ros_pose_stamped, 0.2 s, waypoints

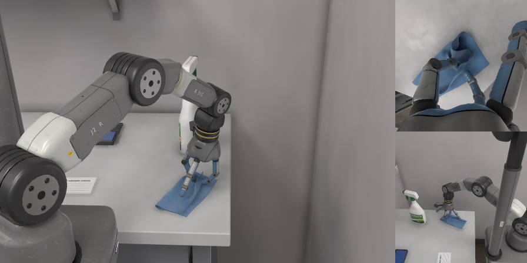R 268 428 22, -17 6 -98, 91 -37 -18, 21, tips 0 -19 123, 94 0 110, 0 16 123, -94 0 110. Camera 348 -607 675, -7 89 -45, 100 7 -2
pose: {position: {x: 0.2678, y: 0.4282, z: 0.0225}, orientation: {x: -0.826, y: -0.557, z: 0.053, w: 0.072}}
gripper: {position: 0.0214}
thumb: {thumb_x: 0.0000, thumb_y: -0.0185, thumb_z: 0.1233}
index: {index_x: 0.0943, index_y: 0.0000, index_z: 0.1102}
middle: {middle_x: 0.0000, middle_y: 0.0162, middle_z: 0.1227}
ring: {ring_x: -0.0943, ring_y: 0.0000, ring_z: 0.1102}

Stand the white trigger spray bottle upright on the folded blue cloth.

gripper: {position: 0.0299}
thumb: {thumb_x: 0.0000, thumb_y: -0.0223, thumb_z: 0.1235}
index: {index_x: 0.0962, index_y: 0.0000, index_z: 0.1086}
middle: {middle_x: 0.0000, middle_y: 0.0225, middle_z: 0.1231}
ring: {ring_x: -0.0962, ring_y: 0.0000, ring_z: 0.1086}
